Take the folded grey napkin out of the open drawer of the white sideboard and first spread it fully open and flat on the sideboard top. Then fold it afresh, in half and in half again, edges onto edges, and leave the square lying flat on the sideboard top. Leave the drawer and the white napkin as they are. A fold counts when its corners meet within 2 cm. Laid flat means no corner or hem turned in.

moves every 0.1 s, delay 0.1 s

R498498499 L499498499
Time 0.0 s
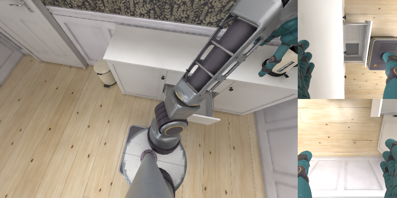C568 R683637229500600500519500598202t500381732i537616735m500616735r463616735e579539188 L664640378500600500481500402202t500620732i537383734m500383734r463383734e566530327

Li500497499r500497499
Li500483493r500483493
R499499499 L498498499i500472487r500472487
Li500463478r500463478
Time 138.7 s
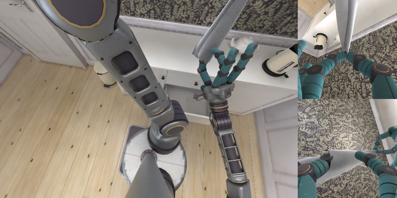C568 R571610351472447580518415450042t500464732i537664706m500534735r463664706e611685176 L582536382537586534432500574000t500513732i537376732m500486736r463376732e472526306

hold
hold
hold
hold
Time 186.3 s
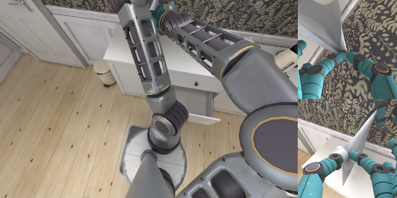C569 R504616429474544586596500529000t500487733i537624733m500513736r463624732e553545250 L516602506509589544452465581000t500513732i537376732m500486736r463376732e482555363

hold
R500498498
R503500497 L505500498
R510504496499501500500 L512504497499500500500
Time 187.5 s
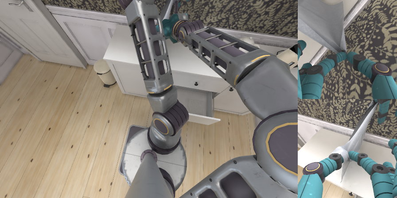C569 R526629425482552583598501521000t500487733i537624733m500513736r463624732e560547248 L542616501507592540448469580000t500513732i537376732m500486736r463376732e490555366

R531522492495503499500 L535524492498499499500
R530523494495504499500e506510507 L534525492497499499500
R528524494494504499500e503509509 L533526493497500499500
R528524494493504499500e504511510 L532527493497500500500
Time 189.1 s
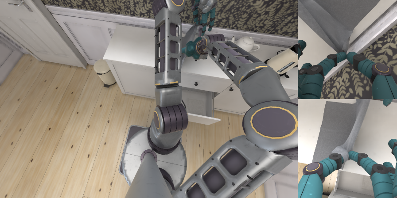C569 R576676416500581559600502498000t500487733i537624733m500513736r463624732e572568258 L598668491504597522444484581000t500513732i537376732m500486736r463376732e519579387

R525526495492505498500 L530529494498499500500
R525525495494504499500 L530530494498499500500
R526525495495504500500 L530529494498500500500
R526523495495504500500e500528517 L530529493
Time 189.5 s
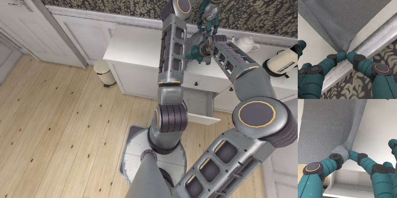C569 R587688414503587549600501492000t500487733i537624733m500513736r463624732e574578264 L611682488503598518444487582000t500513732i537376732m500486736r463376732e530589391

R526522495494504500500 L531528494499500499500
R525521495493504499500 L530528494498499500500
R524519495493504499500 L529526494498499500500
R519516496495504500500 L525522494499500500500
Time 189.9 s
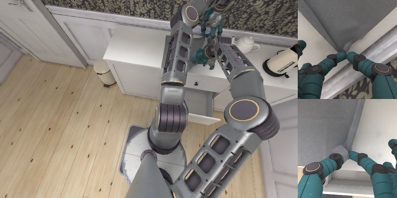C569 R599699412505591540599501486000t500487733i537624733m500513736r463624732e575589270 L624696486503599513443491582000t500513732i537376732m500486736r463376732e544601394

R514511496496503499500 L517515496500500500500
R509506497497502499500 L511508497
R504502498 L505503498
L501500498500500499500
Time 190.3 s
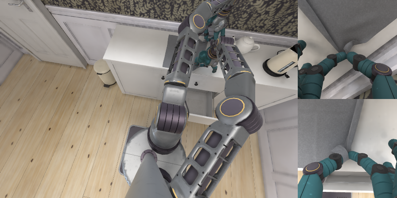C569 R606705410505594534598501482000t500487733i537624733m500513736r463624732e574598274 L633704484502599511443492582000t500513732i537376732m500486736r463376732e554609393

hold
L499498499
hold
R499498499
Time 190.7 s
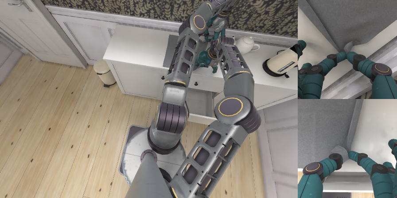C569 R607706410506594534598500482000t500487733i537624733m500513736r463624732e574599274 L634705484502599511443493582000t500513732i537376732m500486736r463376732e554610393

hold
hold
R498498498
hold
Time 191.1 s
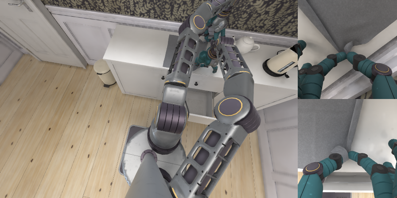C569 R607706410506594534598500482000t500487733i537624733m500513736r463624732e574599275 L634705484502599511443493582000t500513732i537376732m500486736r463376732e554610393

hold
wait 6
L499498498499500500500t500488495
Rt500509495i500508496m500483492r500508496 Lt500493496i500492497m500515492r500492497
Rt500495498i500522488m500500496r500522488 L499498499t500505498i500475487m500501496r500475487
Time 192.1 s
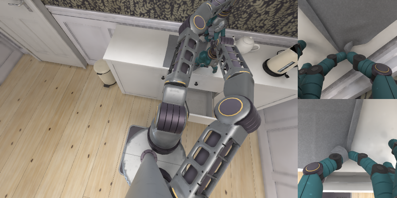C569 R607706410506594534598500482000t500487733i537624733m500513736r463624732e574599275 L634705484502599510443493582000t500513732i537376732m500486736r463376732e555610393

Rt500483499i500530482m500514498r500536477 Lt500516500i500470482m500489498r500470482
Rt500481500i500531479m500518500r500530480 Lt500518501i500475483m500486500r500475483
Rt500484501i500519486r500518486 Li500481485m500486501r500481485
Rt500492500i500510491m500507501r500507494 Li500489491m500494500r500489491
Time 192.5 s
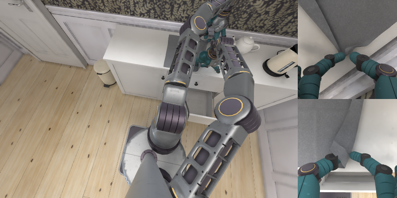C569 R607706410506594534598500482021t500474731i537654715m500523733r463657713e574599274 L634705484502600509443494582018t500524732i537347716m500478734r463347716e556611393

R498498499 Lt500502500
Ri500502498r500506495
hold
R499498499r500503497
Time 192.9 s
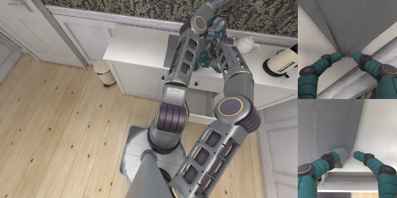C569 R607706410506594534598500482035t500467732i537663707m500530734r463661709e574599274 L634705484502600510443493582030t500531732i537336707m500472734r463336707e556611393

R499499499 L498499499
R499500499
R500501498 L499499498
R502501497 L501498498
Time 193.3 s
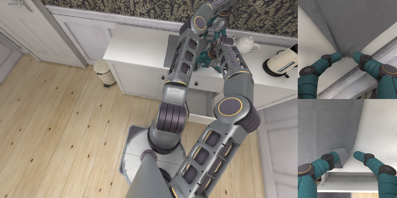C569 R607706410506594534598500482035t500467731i537664706m500530734r463664707e574599275 L634705484502600510443493582030t500531732i537336707m500472734r463336707e556611393

R505500496 L502497497
R508499496 L503496497
R512498494 L503495498
R515498493 L504494497
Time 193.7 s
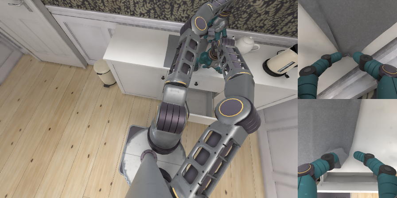C569 R610707409506594534598500482035t500467731i537664706m500530734r463664707e575600274 L635705484502600510443493582030t500531732i537336707m500472734r463336707e557611393

R517498492 L505493497
R518499492e501512502 L506492497
R519499492 L504490497
R518498492 L503487496
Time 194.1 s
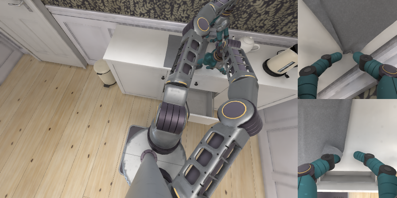C569 R617707407506594534598500482035t500467731i537664706m500530734r463664706e577602273 L638703484502600510443493582030t500531732i537336707m500472734r463336707e560612392

R518498491 L501485494
R518497492 L500483491
R517496492 L498482490
R516496492 L497481491500500500500
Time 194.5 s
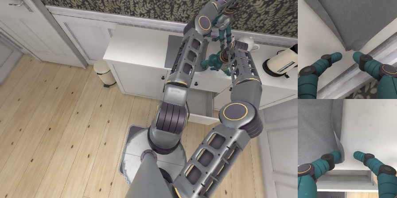C569 R626707404506594534598501482035t500467731i537664706m500530734r463664706e580605271 L639698482502599510443493582030t500531732i537336707m500472734r463336707e560608391

R516494493 L497481491
R515492493 L497482490
R513486493e500514504 L497482491
R511480494500501499500 L496483492
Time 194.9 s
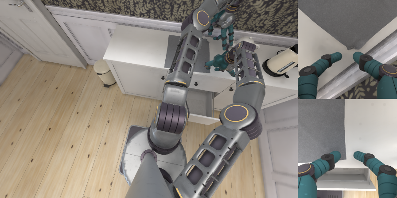C569 R633706401505594534598501482035t500467731i537664706m500530734r463664706e582608270 L639691478502599511443492582030t500531732i537336707m500472734r463336707e555602391

R508475495 L496485493
R504471497 L497487493
R501471497 L498490494
R499474497 L498492496
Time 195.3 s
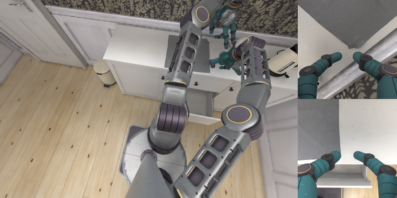C569 R638696400506594534598500481035t500467731i537664706m500530734r463664706e582606270 L638685476502599511443492582030t500531732i537336707m500472734r463336707e553598391

R498481498 L498494497
R498486498 L498495497
R498492498
R497496498
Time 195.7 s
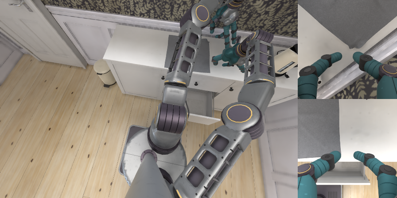C569 R638688400506594534598500481035t500467731i537664706m500530734r463664706e581604270 L638684475502599510443493582030t500531732i537336707m500472734r463336707e552597390

hold
hold
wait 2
L498497499
R496498497 L497496499e507503499
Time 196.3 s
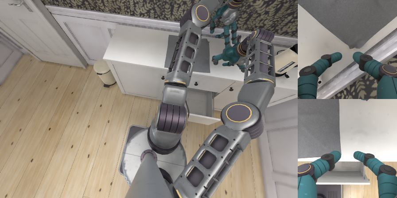C569 R638687400506594533598500481035t500467731i537664706m500530734r463664706e581604271 L638683475502599510443493582030t500531732i537336707m500472734r463336707e552597390

hold
hold
hold
hold
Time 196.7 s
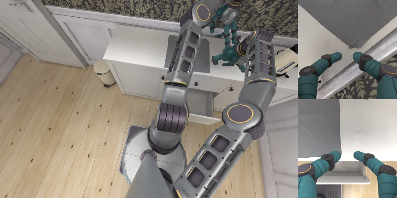C569 R638687400507594533598500481035t500467731i537664706m500530734r463664706e581603270 L638683475502599510443493582030t500531732i537336707m500472734r463336707e552595390

L491498498500496501500
L483497497500493502500
L474496496500489502500
L468496496499486502500
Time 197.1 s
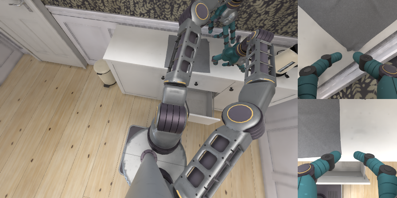C569 R638688400506594533598500481035t500467731i537664706m500530734r463664706e581603270 L633683474499599511438491578030t500531732i537336707m500472734r463336707e550594390

L467496495498485503500
R497498498 L469497493498484504500
L471498493498484504500
R498498498 L472499492498485504500
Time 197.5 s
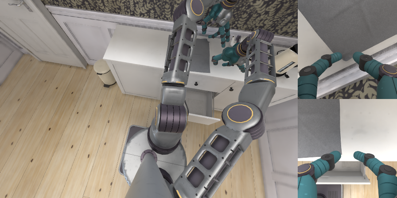C569 R638688400506594533598500481035t500467731i537664706m500530734r463664706e581603270 L620683472493599509421489561030t500531732i537336707m500472734r463336707e542589390

L474500492498485504500
L475500492498484504500
L477501491498484504500
L479502491498485504500
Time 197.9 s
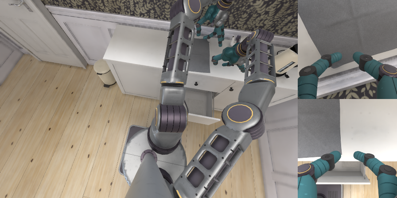C569 R638688400506594533598500481035t500467731i537664706m500530734r463664706e581604270 L609684469486599505410485540030t500531732i537336707m500472734r463336707e538585389

L482502490498485504500
L483503490498485504500
L484504491498485504500
L486504491498485503500
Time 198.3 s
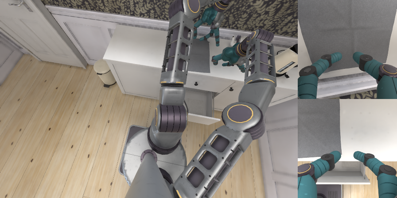C569 R638688400506594533598500481035t500467731i537664706m500530734r463664706e581603270 L602686465480598500404481518030t500531732i537336707m500472734r463336707e537584389

L489505490498484503500
L490506490498484504500e512511502
L492507491498485504500e514513503
L494506492499485504500
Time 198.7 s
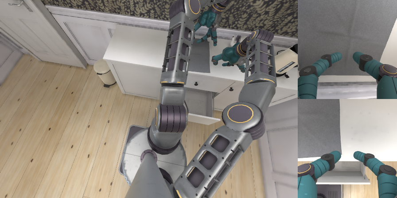C569 R638688400506594533598500481035t500467731i537664706m500530734r463664706e581603270 L597689461476597493403476495030t500531732i537336707m500472734r463336707e538586389

L497507492499485504500
L498508492499485504500
L500509492499485503500
L502510493499486503500
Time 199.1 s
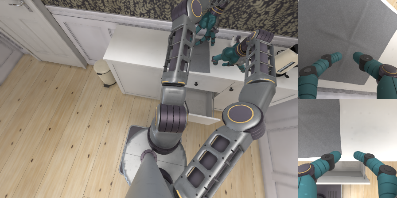C569 R638688400507594533598500481035t500467731i537664706m500530734r463664706e581603270 L596693458473595486408470473030t500531732i537336707m500472734r463336707e541590390

L501509497499490502500
L500508500499494501500
L498506501
L498503501
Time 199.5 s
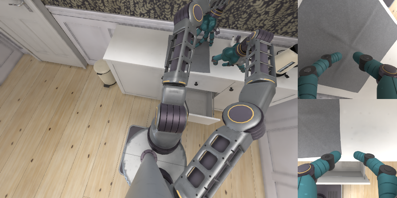C569 R638688400507594533598500481035t500467731i537664706m500530734r463664706e581603270 L597698457473594480414467461030t500531732i537336707m500472734r463336707e545596392

L498500500
hold
hold
hold
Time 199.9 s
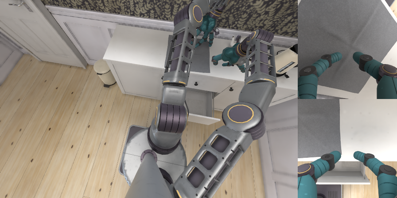C569 R638688400506594533598500481035t500467731i537664706m500530734r463664706e581603270 L597699457473594481414467461030t500531732i537336707m500472734r463336707e545597392

hold
L499500499
L499501499
L498502499
L498501499
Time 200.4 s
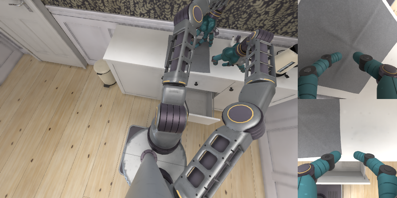C569 R638688400506594533598500481035t500467731i537664706m500530734r463664706e581603270 L597700457473594481414467461030t500531732i537336707m500472734r463336707e545597392

L498501499
L499501499
L499501499
L499501499
